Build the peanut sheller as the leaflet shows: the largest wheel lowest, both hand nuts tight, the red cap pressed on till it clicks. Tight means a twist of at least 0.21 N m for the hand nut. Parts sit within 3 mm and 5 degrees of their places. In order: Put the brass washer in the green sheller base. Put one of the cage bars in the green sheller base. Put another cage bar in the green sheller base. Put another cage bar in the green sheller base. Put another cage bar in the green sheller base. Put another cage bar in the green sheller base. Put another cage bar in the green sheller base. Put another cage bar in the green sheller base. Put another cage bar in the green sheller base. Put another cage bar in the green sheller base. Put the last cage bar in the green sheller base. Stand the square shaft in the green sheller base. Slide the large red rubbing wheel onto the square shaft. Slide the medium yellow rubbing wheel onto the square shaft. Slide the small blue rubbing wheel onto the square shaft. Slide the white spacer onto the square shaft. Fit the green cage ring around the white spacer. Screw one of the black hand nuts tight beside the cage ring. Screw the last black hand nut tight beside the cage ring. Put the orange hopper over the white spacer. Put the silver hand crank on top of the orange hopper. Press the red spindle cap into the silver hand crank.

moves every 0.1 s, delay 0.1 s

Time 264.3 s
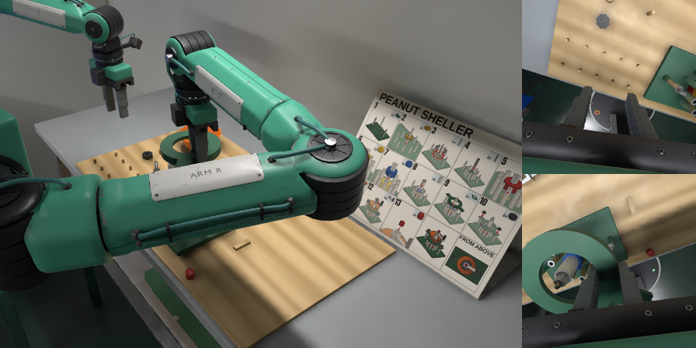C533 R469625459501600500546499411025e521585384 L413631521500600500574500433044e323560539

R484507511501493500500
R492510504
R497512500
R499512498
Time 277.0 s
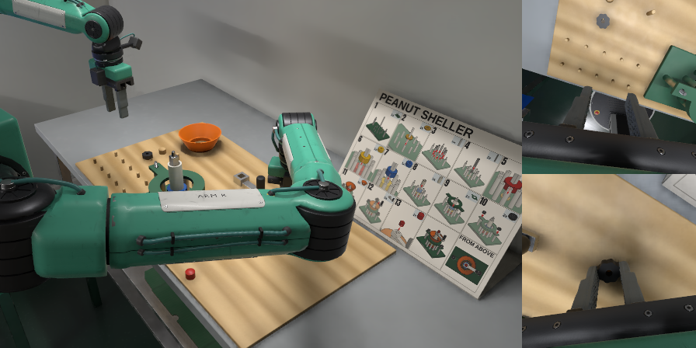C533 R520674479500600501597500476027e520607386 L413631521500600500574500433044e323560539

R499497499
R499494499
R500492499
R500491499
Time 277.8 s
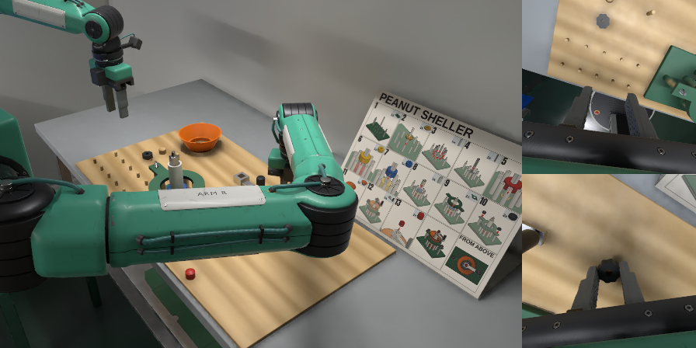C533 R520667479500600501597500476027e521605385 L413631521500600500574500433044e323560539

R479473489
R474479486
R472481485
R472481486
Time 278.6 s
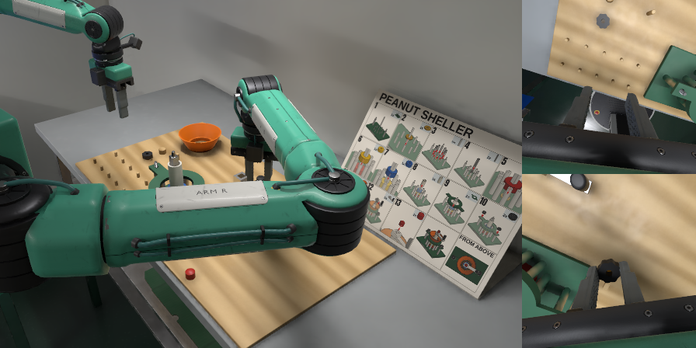C533 R499648469500600501597500476027e523597378 L413631521500600500574500433044e323560539

R469485485
R468489485
R466492486
R465493486
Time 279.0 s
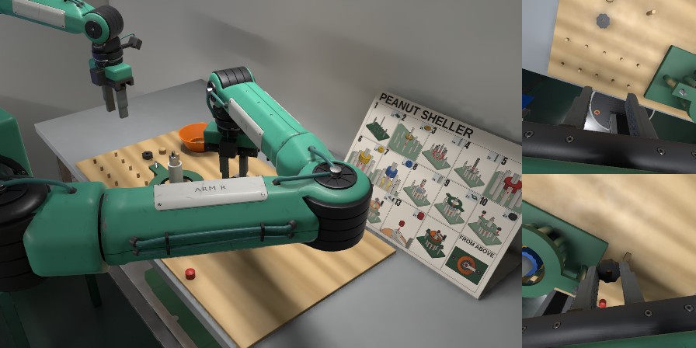C533 R486643463500600501597500476027e523594377 L413631521500600500574500433044e323560539

R467496486
R470499486
R476503489
R483505493
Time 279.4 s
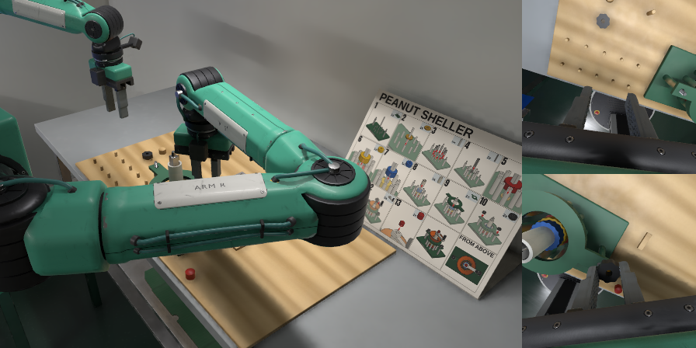C533 R472642457500600501597500476027e523594379 L413631521500600500574500433044e323560539

R491505496
R497504499
R499503499
R499503499
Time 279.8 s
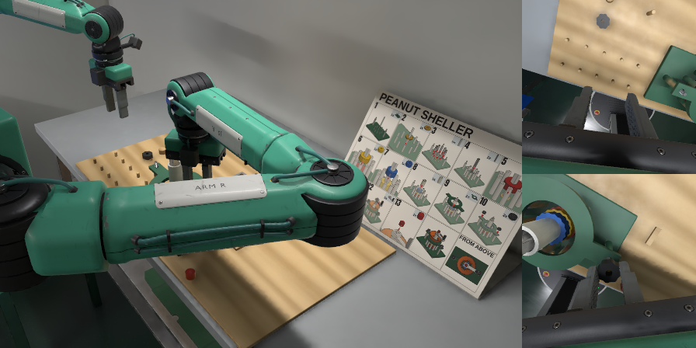C533 R469644456500600501597500476027e523595380 L413631521500600500574500433044e323560539

R499503499
R499503499
R499503499
R499503499
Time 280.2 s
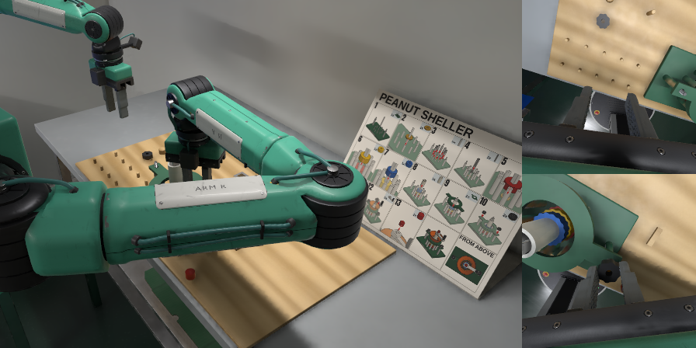C533 R469646456500600501597500476027e523596380 L413631521500600500574500433044e323560539

hold
hold
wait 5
R500499500
hold
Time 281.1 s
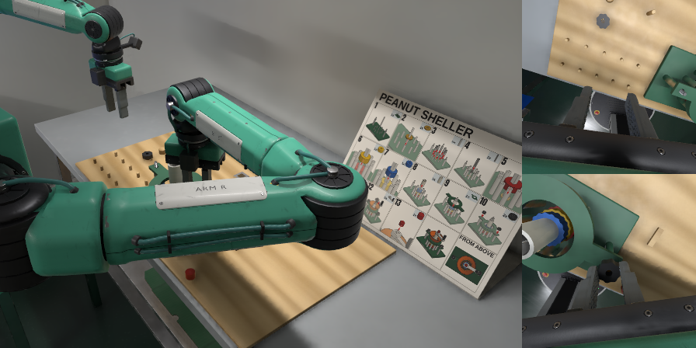C533 R469647456500600501597500476027e522596380 L413631521500600500574500433044e323560539

hold
R499500499
hold
R499501499
hold
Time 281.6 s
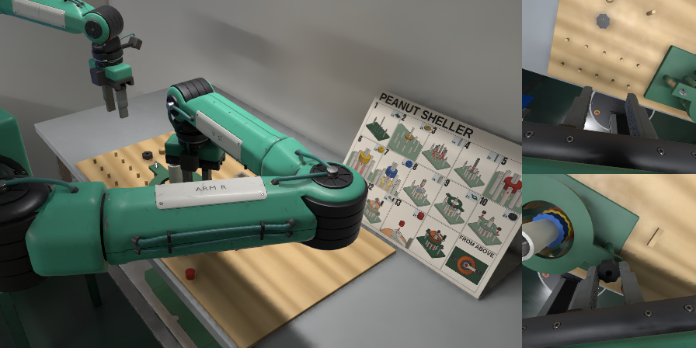C533 R469647456500600501597500476027e522596380 L413631521500600500574500433044e323560539

R500501500
hold
hold
R500500499
R500501499
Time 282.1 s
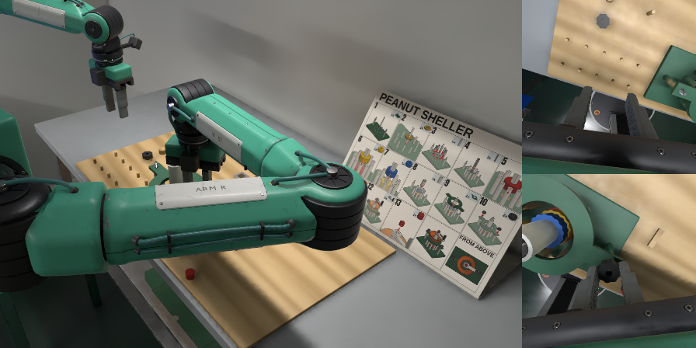C533 R469647456500600500597500476027e522597380 L413631521500600500574500433044e323560539

R499501499
R499501499
R499501500
R498501500
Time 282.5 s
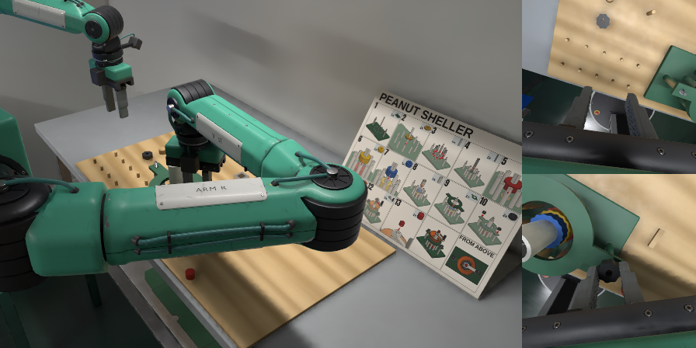C533 R469648456500600501597500476027e522597380 L413631521500600500574500433044e323560539

hold
R498501500
hold
R499500500
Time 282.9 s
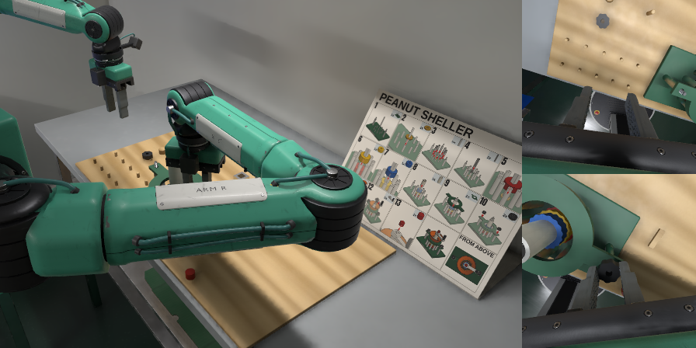C533 R469649456500600500597500476027e522597381 L413631521500600500574500433044e323560539

R499499500
R499499500500500500500
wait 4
R498499500
hold
R499499500
R499500500
R500500500
R500501499
hold
R500502499
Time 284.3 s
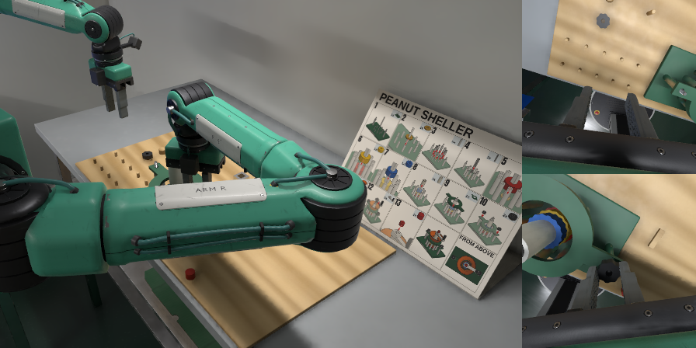C533 R469649456500600500597500476027e522597380 L413631521500600500574500433044e323560539

hold
R500499499
hold
hold
hold
hold
hold
R500499499500500500506
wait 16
R500499499500503500500
R500499499500509500500
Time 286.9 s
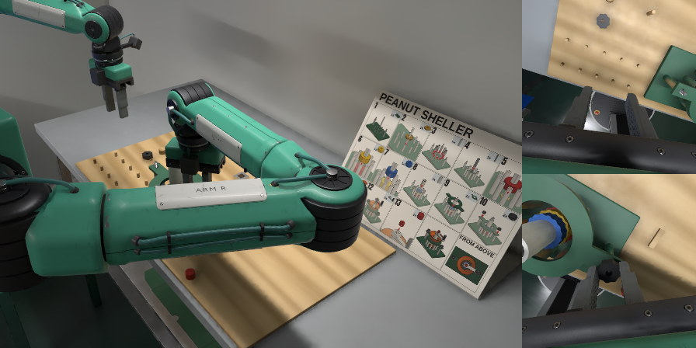C533 R469649456500600500597500476027e522597380 L413631521500600500574500433044e323560539

R500499499500514500500
R500499499500516500500
R500499499500516500500
R500499499500516500500
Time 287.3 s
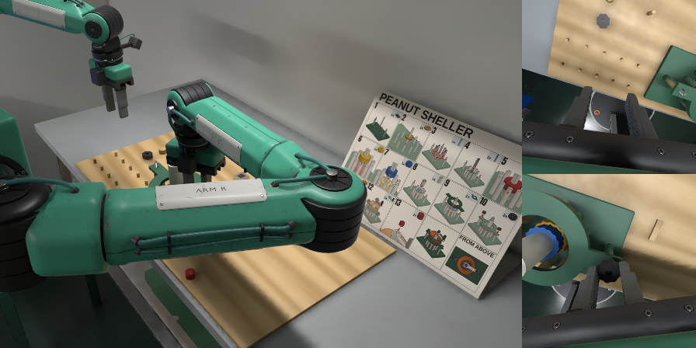C533 R469649456500600500590500457027e522598380 L413631521500600500574500433044e323560539

R500499499500515500500
R500499499500515500500
R500499499500516500500
R500499499500516500500
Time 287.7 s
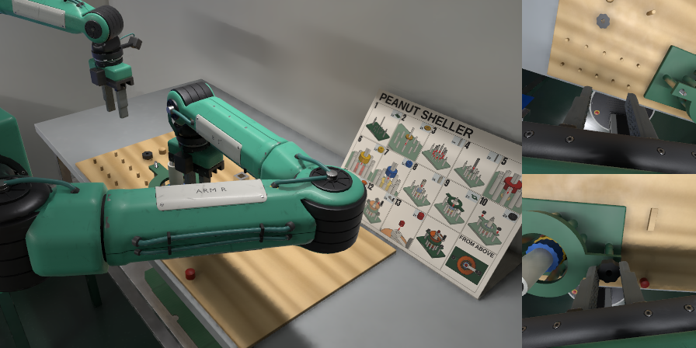C533 R469649456500600500578500437027e522598380 L413631521500600500574500433044e323560539

R500499499500515500500
R500499499500515500500
R500499499500516500500
R500499499500516500500
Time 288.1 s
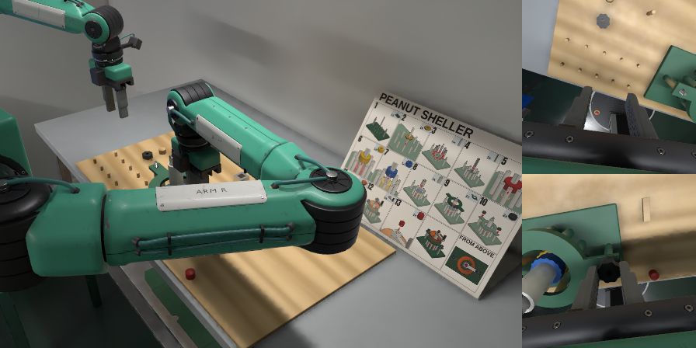C533 R469649456500600500561500421027e522598380 L413631521500600500574500433044e323560539

R500499499500515500500
R500499499500515500500
R500499499500515500500
R500499499500515500500
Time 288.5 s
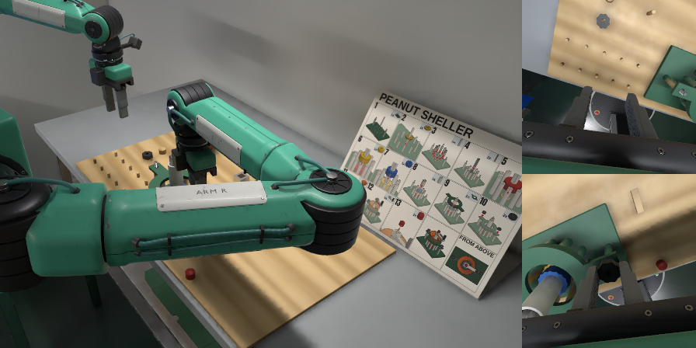C533 R469649456500600500541500409027e522599380 L413631521500600500574500433044e323560539

R500499499501512500500
R500499499501506500500
hold
hold
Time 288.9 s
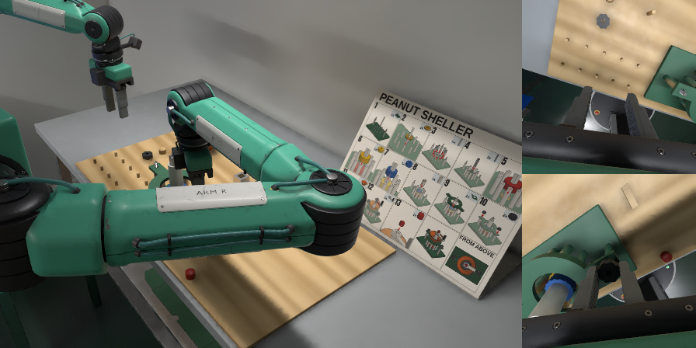C533 R469649456500600500528500404027e522599380 L413631521500600500574500433044e323560539

R500499499500509500500
R500499499500524500500
R500499499500534500500
R500499499500537500500
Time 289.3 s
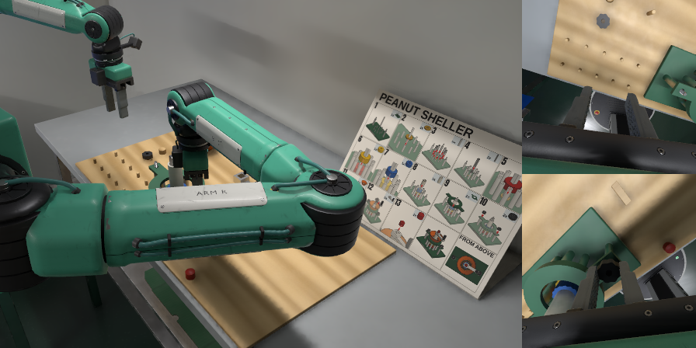C533 R469649456500600500506500400027e522599380 L413631521500600500574500433044e323560539

R500499499500538500500
R500499499500538500500
R500499499500538500500
R500499499501538500500
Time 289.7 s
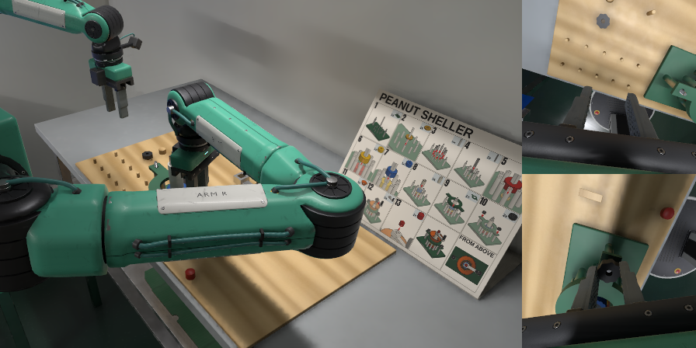C533 R469649456500600500451500413027e522601380 L413631521500600500574500433044e323560539

R500499499501538500500
R500499499500538500500
R500499499500538500500
R500499499500538500500
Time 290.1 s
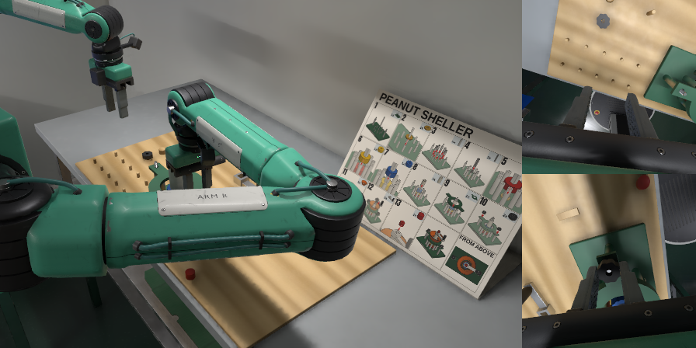C533 R469649456500600500412500453027e522602380 L413631521500600500574500433044e323560539

R500499499500538500500
R500499499500538500500
R500499499500538500500
R500499499500538500500
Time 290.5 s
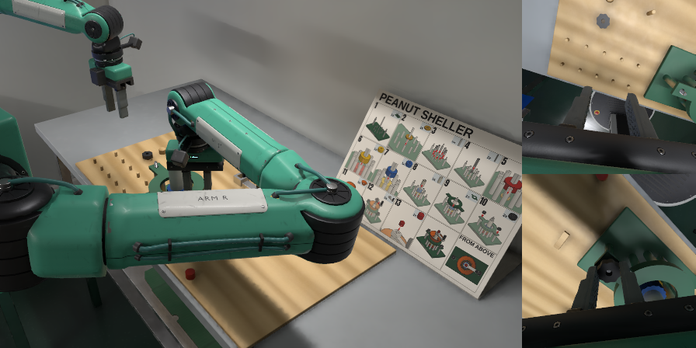C533 R469649456500600500400500508027e522603380 L413631521500600500574500433044e323560539

R500499499500538500500
R500499499500539500500
R500499499500539500500
R500499499500538500500
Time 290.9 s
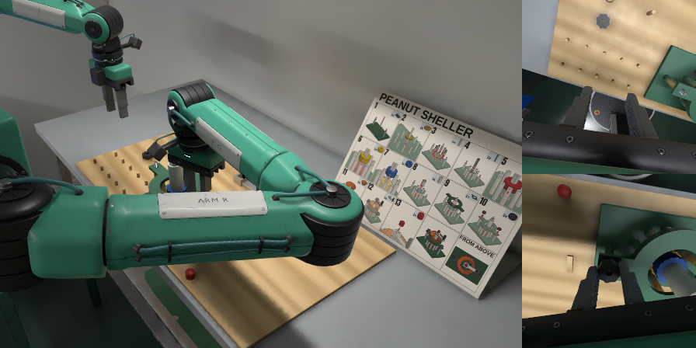C533 R469649456500600500420500561027e522604380 L413631521500600500574500433044e323560539

R500499499500537500500
R500499499500538500500
R500499499500538500500
R500499499500538500500
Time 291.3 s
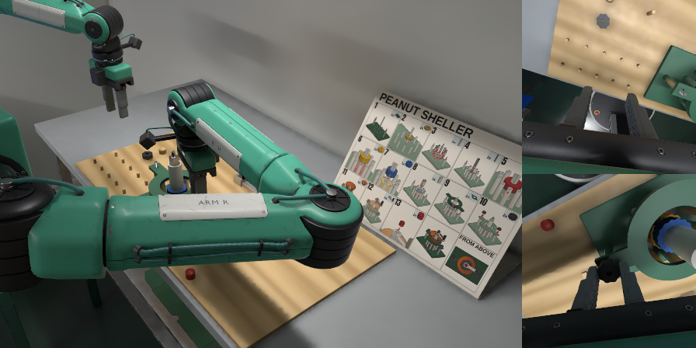C533 R469649456500600500465500594027e522605381 L413631521500600500574500433044e323560539

R500499499500538500500
R500499499500538500500
R500499499500538500500
R500499499500530500500
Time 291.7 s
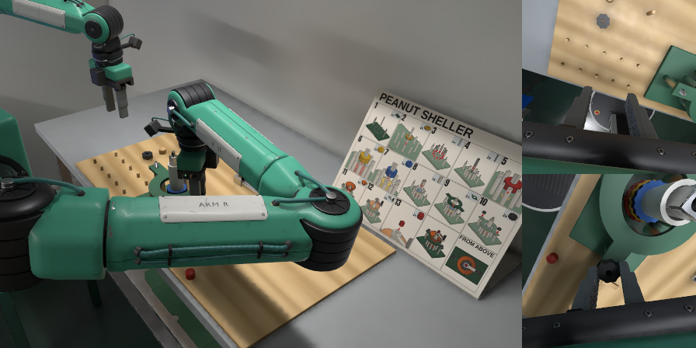C533 R469649456500600500521500598027e521607381 L413631521500600500574500433044e323560539

R500499499500515500500
hold
hold
R500499499500500500515
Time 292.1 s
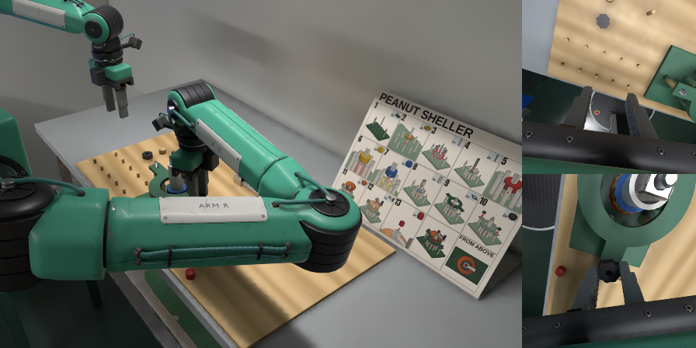C533 R469649456500600500540500592027e521607381 L413631521500600500574500433044e323560539

hold
hold
hold
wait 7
R499500499500493500500
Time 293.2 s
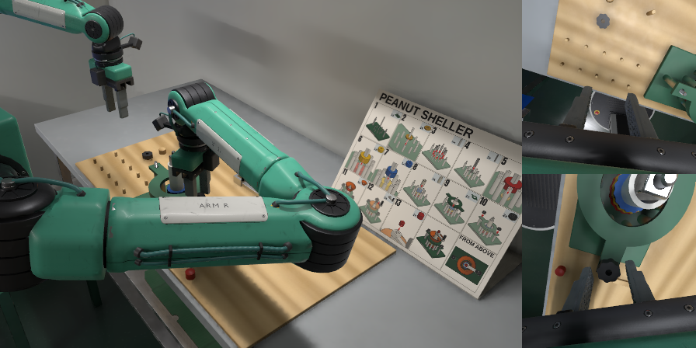C533 R469649456500600500540500592042e521607381 L413631521500600500574500433044e323560539

R499500499500481500500
R499499499500472500500
R499499499500469500500
R499499499500469500500
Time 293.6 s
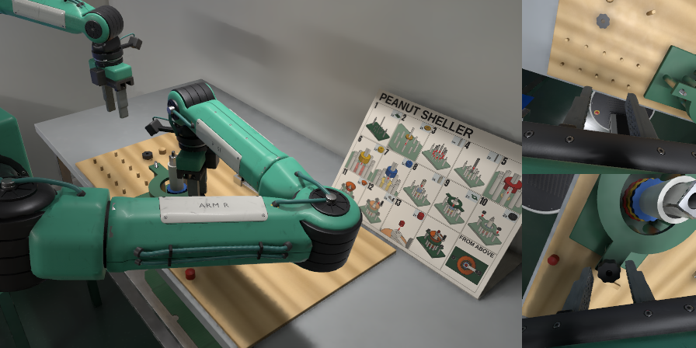C533 R469649456500600500511500599042e521607381 L413631521500600500574500433044e323560539

R500499499501469500500
R500499499501469500500
R500499499500469500500
R499499500500469500500
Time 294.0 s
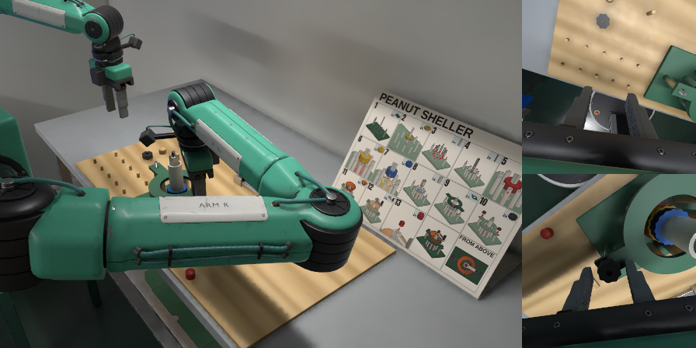C533 R469649456500600500471500596042e522607380 L413631521500600500574500433044e323560539

R499499500500469500500
R499499499500469500500
R500499498501469500500
R500499499501469500500
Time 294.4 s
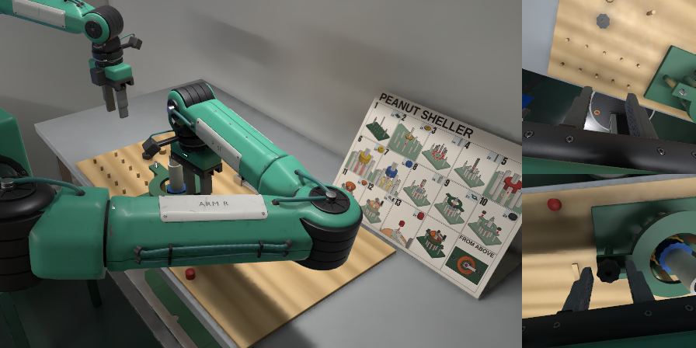C533 R469649456500600500427500568042e521606381 L413631521500600500574500433044e323560539

R499499499500469499500
R499499500500469499500
R499499500500469500500
R500499499500469500500
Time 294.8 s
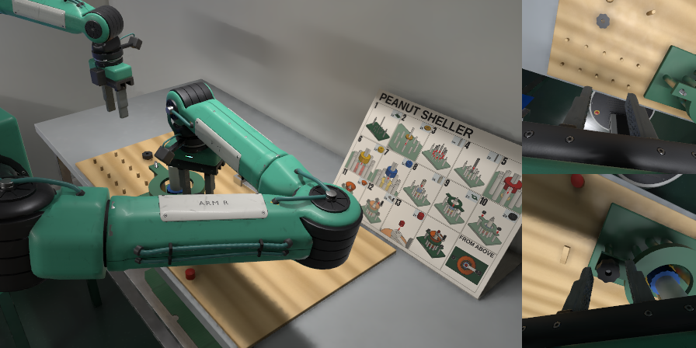C533 R469649456500600500404500528042e521606381 L413631521500600500574500433044e323560539

R500500498500469500500
R500500499500469500500
R500499499500469500500
R499499499500469500500
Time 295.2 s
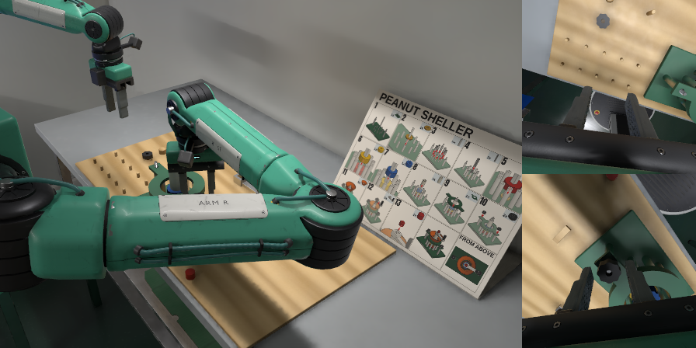C533 R469649456500600500402500482042e522606381 L413631521500600500574500433044e323560539

R499499499500469500500
R500499499500469500500
R500499499500470500500
R500500499500470500500
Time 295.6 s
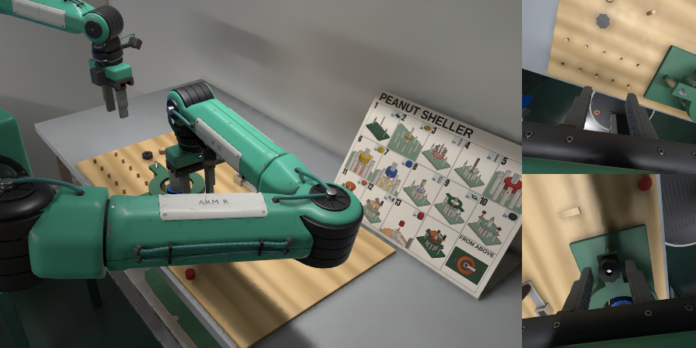C533 R469649456500600500420500440042e522605381 L413631521500600500574500433044e323560539

R499500499500469500500
R499499499500469500500
R499499499500476500500
R500499499500488500500
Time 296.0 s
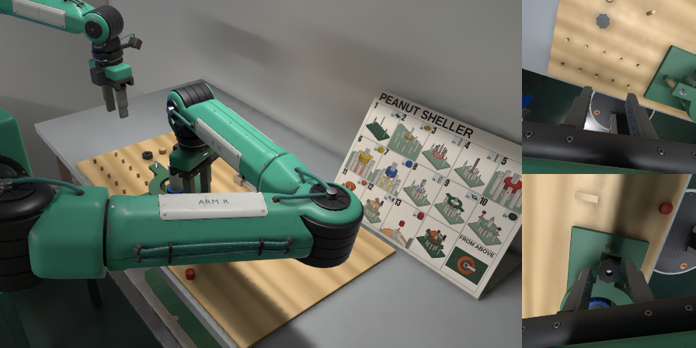C533 R469649456500600500454500411042e522605381 L413631521500600500574500433044e323560539

hold
hold
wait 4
R499499499501500500496
hold
